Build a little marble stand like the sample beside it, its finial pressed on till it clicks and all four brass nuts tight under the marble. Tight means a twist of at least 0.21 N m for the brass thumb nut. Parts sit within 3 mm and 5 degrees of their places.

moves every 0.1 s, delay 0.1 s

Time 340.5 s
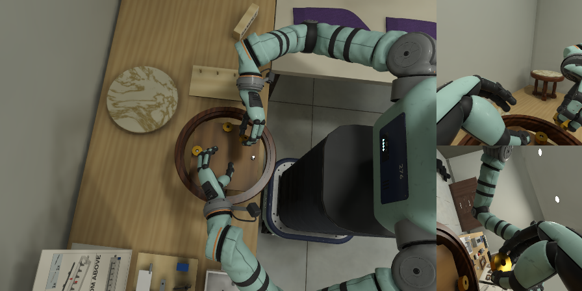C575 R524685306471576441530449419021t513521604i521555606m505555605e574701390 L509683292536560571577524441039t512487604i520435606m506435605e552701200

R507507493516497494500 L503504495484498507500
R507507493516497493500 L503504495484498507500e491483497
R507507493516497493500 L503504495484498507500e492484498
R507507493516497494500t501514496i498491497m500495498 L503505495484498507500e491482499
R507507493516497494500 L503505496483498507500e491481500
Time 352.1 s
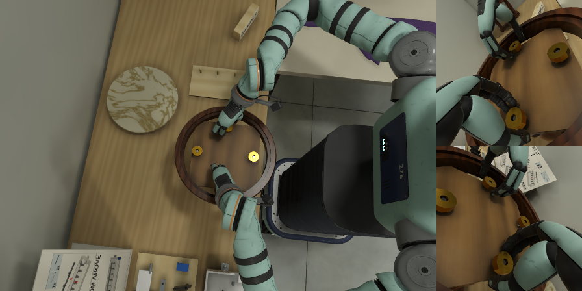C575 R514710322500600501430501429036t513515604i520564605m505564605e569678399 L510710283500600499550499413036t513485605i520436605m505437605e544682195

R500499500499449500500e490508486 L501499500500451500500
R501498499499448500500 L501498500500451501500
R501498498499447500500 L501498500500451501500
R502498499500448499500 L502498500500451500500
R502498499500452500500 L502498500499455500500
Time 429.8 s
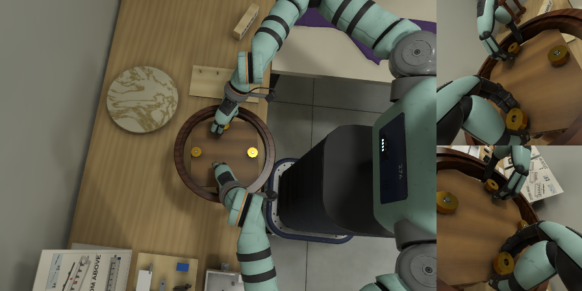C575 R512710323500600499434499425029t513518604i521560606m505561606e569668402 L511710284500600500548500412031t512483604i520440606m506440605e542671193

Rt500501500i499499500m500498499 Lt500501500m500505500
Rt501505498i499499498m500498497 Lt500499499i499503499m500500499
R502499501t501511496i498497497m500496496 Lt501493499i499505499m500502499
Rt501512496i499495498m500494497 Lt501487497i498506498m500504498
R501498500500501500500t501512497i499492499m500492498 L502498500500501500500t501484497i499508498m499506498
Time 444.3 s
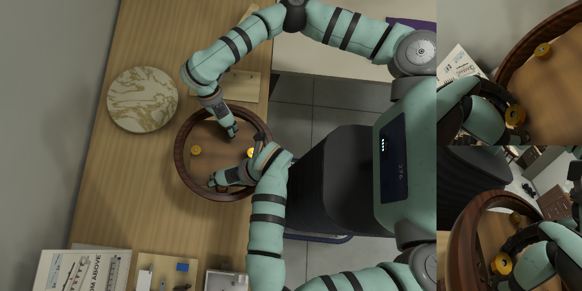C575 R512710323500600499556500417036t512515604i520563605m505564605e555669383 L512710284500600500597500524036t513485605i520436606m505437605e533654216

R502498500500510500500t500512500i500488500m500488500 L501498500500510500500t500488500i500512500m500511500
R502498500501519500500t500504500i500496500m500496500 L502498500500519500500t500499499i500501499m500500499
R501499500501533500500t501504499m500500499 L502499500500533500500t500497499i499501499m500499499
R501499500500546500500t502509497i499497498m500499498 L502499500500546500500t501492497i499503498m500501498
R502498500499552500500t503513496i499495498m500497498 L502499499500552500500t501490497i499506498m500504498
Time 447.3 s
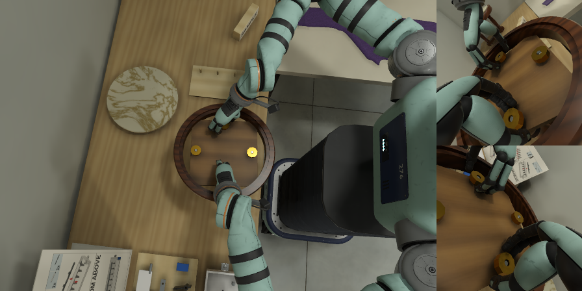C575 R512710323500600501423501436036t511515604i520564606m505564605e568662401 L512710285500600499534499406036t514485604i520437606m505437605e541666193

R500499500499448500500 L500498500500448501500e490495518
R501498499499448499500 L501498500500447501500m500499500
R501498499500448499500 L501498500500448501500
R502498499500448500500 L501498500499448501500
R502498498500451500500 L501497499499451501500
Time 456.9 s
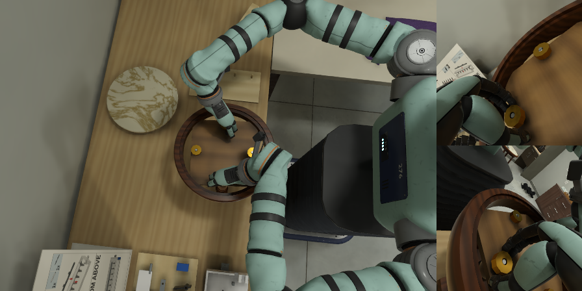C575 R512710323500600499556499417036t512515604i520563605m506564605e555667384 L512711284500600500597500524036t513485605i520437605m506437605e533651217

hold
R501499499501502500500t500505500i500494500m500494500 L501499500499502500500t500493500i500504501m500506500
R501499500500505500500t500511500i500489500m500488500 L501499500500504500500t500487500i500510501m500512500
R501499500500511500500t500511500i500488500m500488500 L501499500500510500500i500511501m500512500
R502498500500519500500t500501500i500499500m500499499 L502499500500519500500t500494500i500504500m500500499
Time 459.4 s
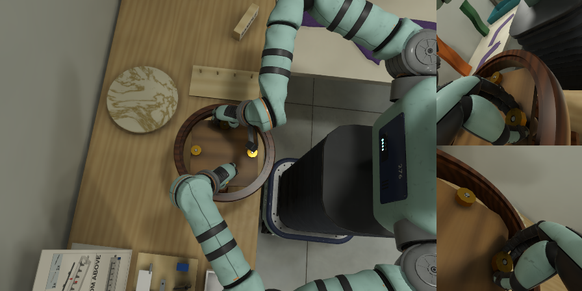C575 R512711324500600499410500544022t510521604i520557605m505555605e555649383 L511711285500600500429500430023t514481605i520446605m506445605e534669211

R501498498500477500500t500498500i500502500m500502500 L502499500499476500500t500501500i500497500m500497500
R501499499500464500500t500498500i500502500m500502500 L502499500499463500500t500501500i500497500m500497500
R501499500500453500500t501495500i500505500m500507500 L501498499500453500500t500504499i500494500m500494500
R502498500500449501500t502495500m500507499 L501498499501449500500t500504499i500494500m500494500
R501499501500448501500t502497500i500504500 L501498499501448501500t500502499i500495500
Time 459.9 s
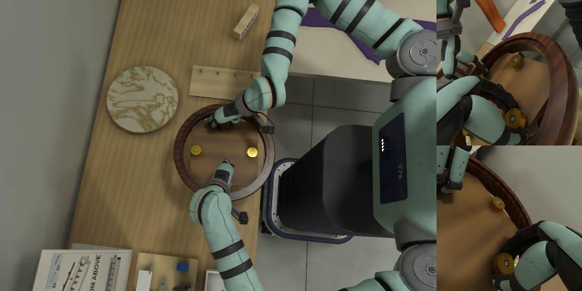C575 R512711323501600500402501481031t510517604i520561605m505561605e562656395 L511711285500600499485499401032t513484605i520440605m506440605e538668200

R500499501499447500500t502499500m500501500 L501498499500448501500
R499498501499448500500 L501499499500449500500
R499498500499448500500 L501499500501448500500
R500499499499448500500 L501498500501447501500
R501499499499448500500 L500498500500447501500t499500500
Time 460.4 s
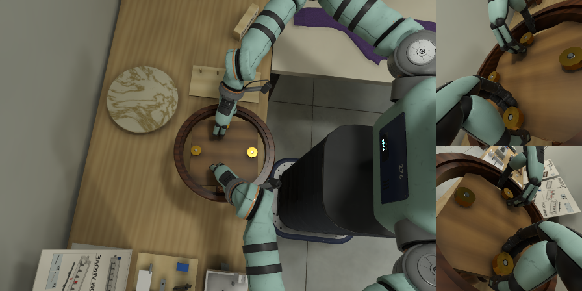C575 R512711324500600501463501407036t512515604i520564605m505564605e567660401 L512711284501600500575499434036t513485604i520437605m506436605e540660195

R502499499499448499500 L500498500499448501500
R502498499500448499500 L501498499499448501500
R502498498500451500500 L501498499499451501500
R502498498500470500500 L501497499499470502500
R501497499501490500500 L501496499498490502500
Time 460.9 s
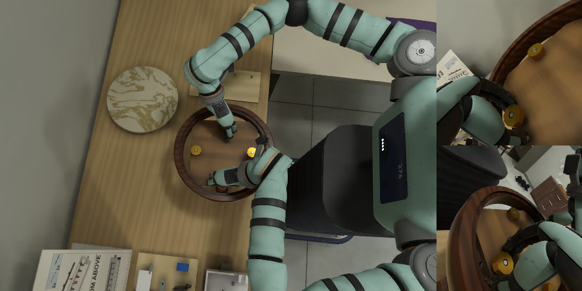C575 R512711323499600499552499415036t512515604i520564605m505563605e556667386 L512711285501600501598499520037t512486604i520437605m506436605e533651214

R502498499
hold
L501499500500500500500
hold
Rt500505500i500494500m500494500 L501499500500501500500t500495500i500505500m500506500
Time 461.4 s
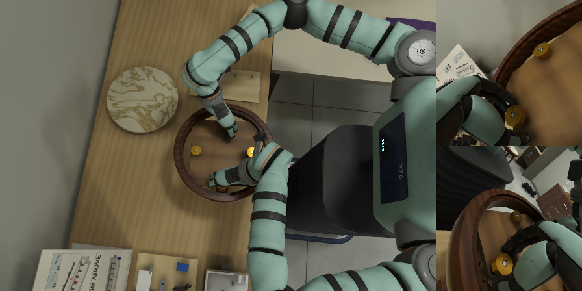C575 R512711323499600500556500417036t512515604i520564605m505563605e555666384 L512711284500600500597500524037t512486604i520437605m506436605e533649217

R501498500500502500500t500511500i500489500m500489500 L501499500500502500500t500489500i500511500m500511500
R502498499500507500500t500512500i500488500m501488500 L501498499500507500500t500488500i500512500m500512500
R502498499500514500500t500502500i500499500m500500499 L502498499500514500500t500492501i499500500m500501500
R501499500500526500500t501506498i499499498m500501498e510497517 L502499500500526500500t500499499i499500499m499501498
R501499500500541500500t503512497i499498498m500499498 L502500500500540500500t501494497i499503498m499503497
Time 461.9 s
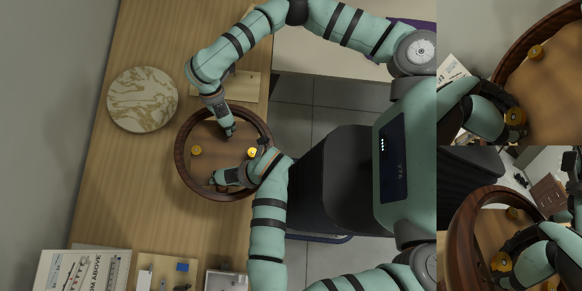C575 R512711323500600500540500409024t511520605i520556606m505556605e556666387 L512710285500600500600500507024t513478605i520442606m506442606e533651214

R502498500500550500500t503513496i499496498m500496498 L502499499500550500500t501491496i499507498m500507497
R502498500499553500500t503513497i499494499m500494499 L501499499500553500500
R502498499499553500500i499493499 L501499499501554500500t500490498i499507499m500508498
R502498499499552500500 L501498499501554500500m500507498
R502499499499552500500 L500498500501552500500
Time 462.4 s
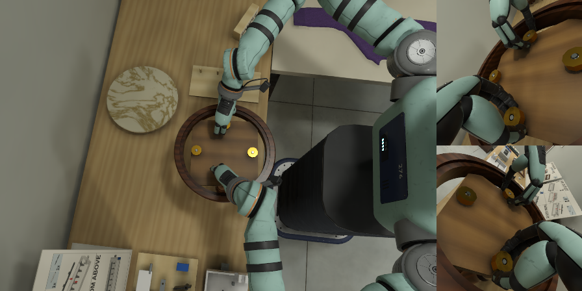C575 R512711324501600501448501414022t512522604i520556605m505555605e567659400 L512711284500600498563498422022t513478604i520443605m505443605e540661195

R502499499500552500500t503513497 L500499500501551499500t500489497
R501498498500552501500 L500499500501551499500
R501498498500552501500 L501499500501552499500
R501498498500542501500 L502498500501543499500
R501498498501522501500 L502498501501522500500
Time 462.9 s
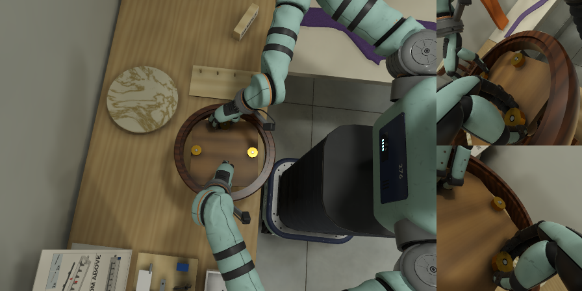C575 R512711324500600499400500501022t510522604i520556605m505555605e561652393 L512711285500600500465500406022t513479604i519445605m505444605e538667201

Rt506513496 L502498501t499487497i500503499m500505499
hold
hold
R501498498500499500500t503507499i500497499m500497499 L502498500500499499500t499492498i500502499m500502499
R501498498500496500500t499501500i500499500m500499500 L502498500500497499500t500499500i499500500m500500499
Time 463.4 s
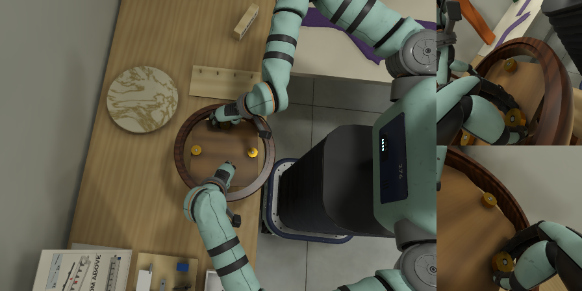C575 R512711324500600500400500506022t511522604i519556605m505555605e560651392 L512711285500600500461500408022t513480604i520446605m506445605e537668202

R501498498500488500500t499499500i500501500m500501500 L502498500500488500500t501501500i500499500m500499500
R501498498500477500500t499499500i500502500m500502500 L501499500500476500500t501501500i500498500m500498500
R501498499500463500500t500498500i500502500m500503500 L501499500500463500500t501502500i500497500m500498500
R501499500500453500500t500498500i500503500m500503500 L501499499500453500500t500502500i500497500m500497500
R501499501500449500500t501495500i500505500m500506500 L501498499500449500500t500504500i500494501m500494500
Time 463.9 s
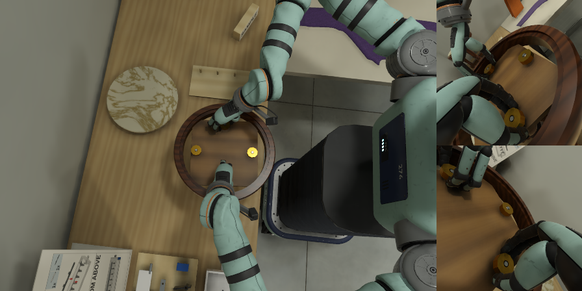C575 R512711323501600500408501461027t510519604i520558605m505558605e564654398 L511711285500600499505499400027t513482604i520443605m506442605e540665196

R500499501499448501500t502496500m500505500 L502498500500448500500t500502500i500494500
R499498500499448500500 L501498500500448501500t500502500
R499498500499448500500 L500498500500448501500
R501499499499448500500t501500500 L500498500501448501500
R502499498500448500500 L501498500500448501500
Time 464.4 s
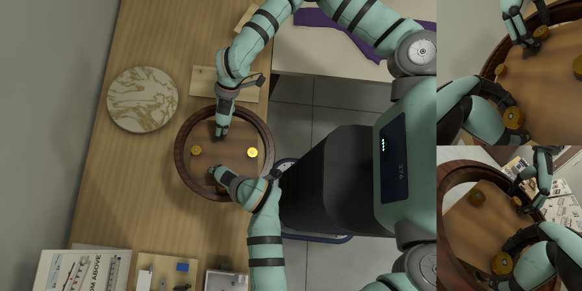C575 R512711324499600500492500400036t512515604i520563605m505564605e564662397 L512711285501600500591499459036t513485604i520436605m506436605e537656200

R502498498500447499500 L501498499499447501500
R502498499500451499500 L501497499499451501500
R502498499500470500500 L501497500499470501500
L502497500498490501500
R502498499501498500500
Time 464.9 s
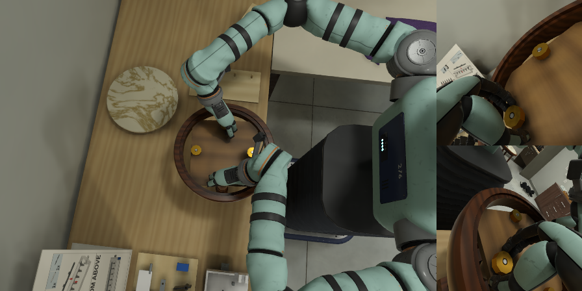C575 R512711323500600499555499417036t512515604i520563605m505564605e555665385 L512711285500600501597500524036t513485604i520436605m506436605e533648217

R502498499
hold
hold
R501499500500501500500t500505500i500494500m500494500 L500499500500501500500t500494500i500504500m500505500
R501499500500504500500t500511500i500489500m500489500 L501499500500504500500t500488500i500510500m500511500
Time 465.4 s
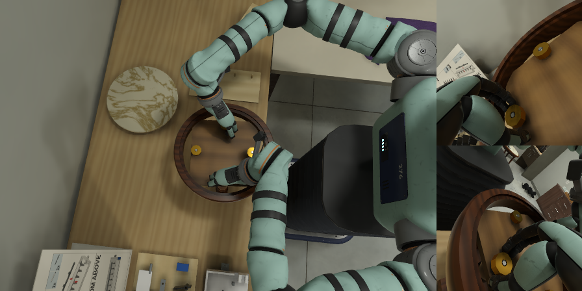C575 R512711323500600500555500417036t512515604i520563605m505564605e555665384 L512711284500600500597500524036t513485604i520436605m506436605e533648218

R501499499500511500500t500511500i500488500m500488500 L501499499500510500500t500488500i500511500m500512500
R502498499500519500500t500509500i500494500m500495500 L501498499500519500500t500498500i500503501m500503500
R502498500500533500500t501501499i500497499m500500499e515496523 L502499500500533500500t500498499i500499500m500500499
R501499500500546500500t502507498i499496498m500498498 L502500500500546500500t500492497i499501498m500502497
R501499500500551500500t504512497i499494498m500495498 L502499499501552500500t501488496i499504498m500505497
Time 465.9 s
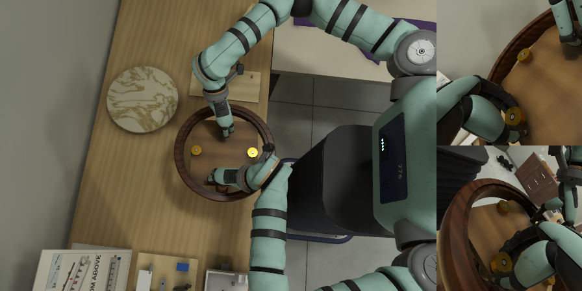C575 R512711323500600500517500401023t511520605i520556606m505555605e559664391 L512711285501600499599499483024t513478605i520441606m506441606e534653209

R501499501500552500500t504515496i499492498m500494498 L501498499501553500500t500490497m500506498
R502498500499552500500 L501498499501552500500t500489497i500506499m500509498
R502498500499551500500t504515496 L500498500501551500500
R502499500500550500500t504514497i498492498 L500498500501550500500
R502499499500550501500 L500498500501550500500m499507498
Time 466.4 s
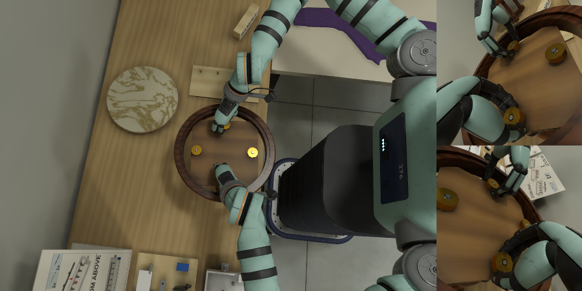C575 R512711324501600500427501432021t511521604i521555606m506554605e567654401 L512711284500600498540499408021t514477604i520443605m506442605e541660193

R501498499500551501500t504512497i498492498m499494498 L500499500501551499500
R501498499500551501500 L501499501501551499500t498491498i499503500m500505499
R500498499501535502500t502511497m500494498 L501498502501535499500t499490498
R500497499501514501500t502512497 L501498502501514500500t499490497
R501497499 L502498502500503500500t499488496
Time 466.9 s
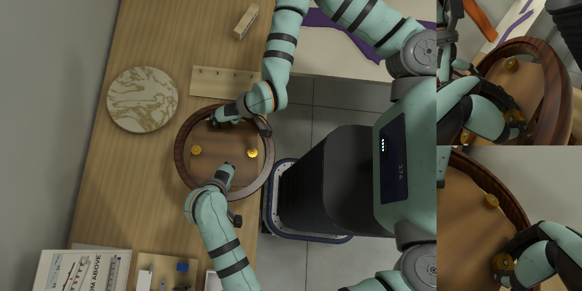C575 R512711324500600499400500504016t510524604i519553605m505552604e560650392 L511711284500600500462500407015t516475604i519448604m505446605e538666201

Lt497488496
Rt504512497i500494498m500495498 Lt497490497m500504498
R501498499500499500500t502505499i500497499m500497499 L501499501500499500500t499495499i500501500m500502499
R501498499500497500500t500501500i499500500m500499500 L501499501500497500500t500499500i500500499m500501500
R501498499501489500500t500499500i499500500m500500499 L501499501500490500500t499500500i500499500m500499500
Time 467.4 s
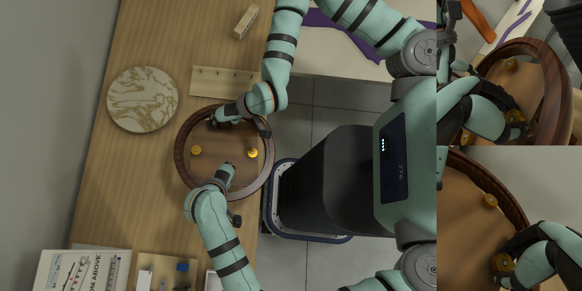C575 R512711324500600499400500504020t510522604i520554606m505554605e560649392 L512711284500600500463500407019t517477605i520447605m505445605e537666202

R501498499501479500500i499501500m500501500 L501499500500479500500t499500500i499498500m500499500
R501499499500466500500t500499499i500501499m500501499 L501499500500466500500t499500499i499498500m500498499
R501499499500455500500t501498499i500504499m500504499 L501499500500455500500t500502499i500496500m500496499
R501499500500451500500t502494499i500509499m500509499 L502498499500451500500t498506499i500492500m500492499
R501498501499450500500t502495500i500508500m500509500 L502498499500451500500i501493500m500494500
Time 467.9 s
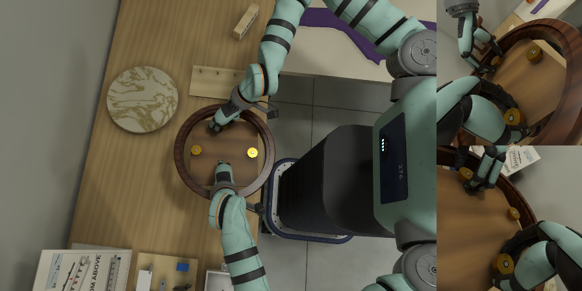C575 R512711323501600501415501447027t510518604i519558605m505558605e566652399 L511711284500600499522499402026t516480604i519442605m505441605e540662195

R500498501499450500500t502497500i500504500m500505500 L501499500500450500500t497504500
R499499500499449500500m500501501 L500498500501449501500
R500499499499448500500 L500498500501448501500
R501498499499448500500 L501498500500448500500
R501498499500448500500 L501498500499448501500
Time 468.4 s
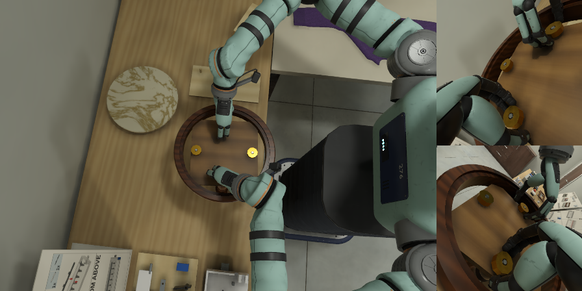C575 R512711323500600500497500400037t512514604i519564605m505564605e564660397 L512711284501600501593499463037t513485604i520436605m505436605e538655199

R502499499500449500500t500501501 L501498500498449501500
R502498499500464499500 L501497499498464501500
R502498499501485499500 L502497499498485501500
R502498498501496500500
R502498499
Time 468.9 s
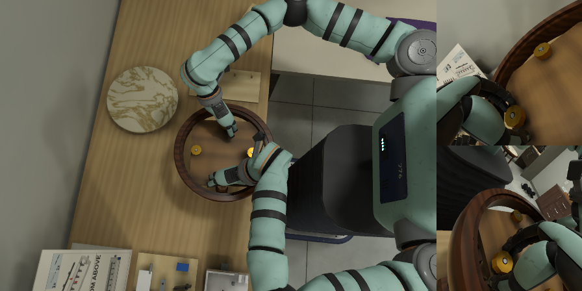C575 R512711323500600499556499417036t512515605i519564605m505564605e555664384 L512711284500600500597500525037t513485604i520436605m505436605e533647218

hold
hold
R501499500500502500500t500505500i501497500m500496500 L500499500500502500500t500496501i500503501m500503501
R501499499500505500500t500510500i501491500m500490500 L501499500500504500500t500491501i500508501m500509501
R501498499501510500500t500512500i500488500m500488500e504497506 L502499500500510500500t499488500i500511500m500512500
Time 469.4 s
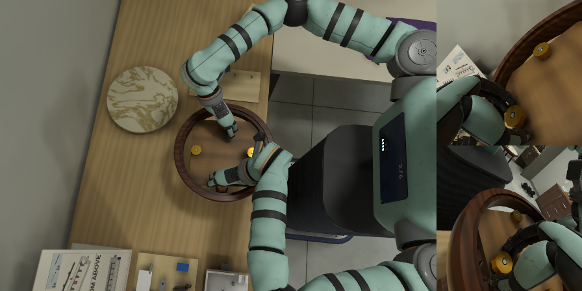C575 R512711323500600499554499416032t512517605i520562605m505562605e555664384 L511711284500600500597500523034t513484605i520437605m505437605e533647218

R502498499500518500500t500506500i500490500m500494500 L501499499500519500500t500498500i500503500m500502500
R501499500500533500500t500499500i499500500m500497500 L502499499500534499500t500497499i500501499m500500499
R501499500500547500500t502508498i499498499m500498499 L502499500500547499500t500492497i499502498m500502497
R501499501500553500500t503515496i499496498m500495498e522484528 L502499500501552500500t501489496i499505498m500505497e514517459
R502499501500553500500t503519495i499491498m500492497 L501499499501553500500t501488497i499508499m500508498
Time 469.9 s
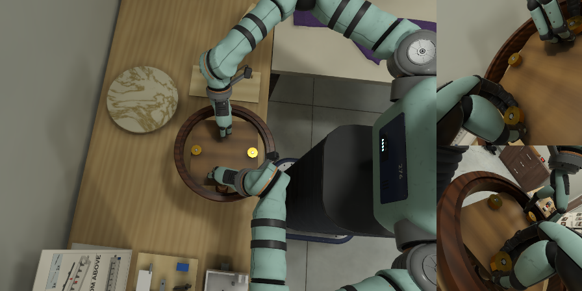C575 R511711323500600501496501400020t511522605i520556605m505554606e561662394 L512711285501600499593499464021t513476604i520443605m505442605e536654205

R502498500499551500500 L500499499501552500500
R502498499499549501500m500496498 L500499499501550500500
R502499498500548500500m500497499 L499499499501549500500t499492498m500506499
R502498497500548500500t504514496 L499499499501548499500t499491497i500503499m500507498
R501498497500550501500m500497499 L499499500501549499500
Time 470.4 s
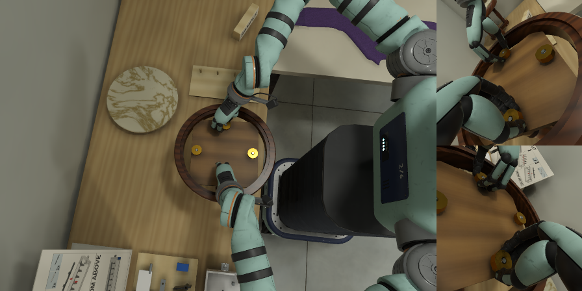C575 R512711324501600500416501446012t510527604i521554605m505549604e567649400 L512711285500600498522498403013t516473604i520449604m505445605e541658194

R500498498500552501500i499493498m500496499 L500499500501551499500t498490497
R499498498500539501500 L500499501502539499500
R499498498501517501500 L501499502501518500500t497490497m500504499
R500498498501504501500t506515496i498493498 L501498502i500501500m500504499
L501498502500501500500t496490497i500502500
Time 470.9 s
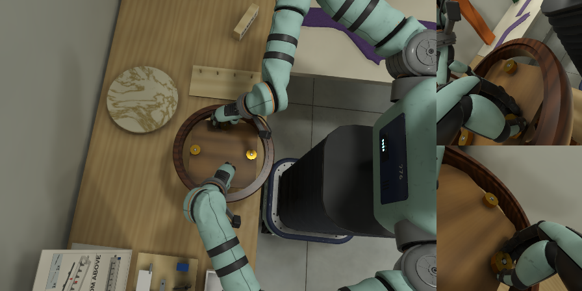C575 R512711324500600499400500507012t508527604i521552605m505549605e560646391 L512711284500600500460500408008t518471603i520451603m505450603e537665202

hold
Rt506512497i499494498 Lm500503499
Rt505511497i499494498m500496498 Lt496490497i499501500
Rt502505499i499497499m500498499 Lt496494498i500498500m500501500
Rt500501500i500499500m500499500 Lt495505500i500490501m500493501
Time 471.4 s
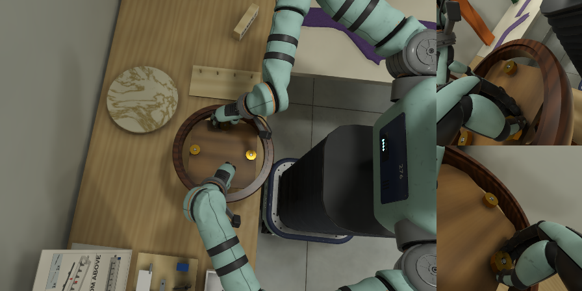C575 R512711324500600500400500507015t508525605i521555606m505551605e560646391 L512711285500600500460500408005t519470603i519453604m505450604e537665202

Rt500500499i499500500m500501500 Lt494515501i501483502m500486502
Rt501500500i499501500 L500498500t494517501i501484501m500486501
Rt501500499i499501499m500502499 Lt494516501i500490501
Rt501498500i500503500m500504500 Lt495512500i500496500
Rt503493499i500508499m500511499 L501498500
